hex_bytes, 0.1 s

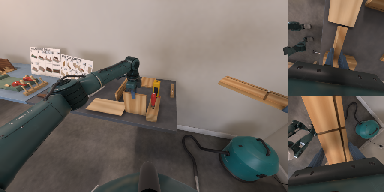R 442 207 223, 0 100 0, 79 0 61, 75. L -60 400 498, 0 100 0, 24 0 97, 15. Base. Head 2 39. Camera 558, 0 63 78, 100 0 0

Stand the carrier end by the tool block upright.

80080080080080080069880180180680080080097E800800800800800
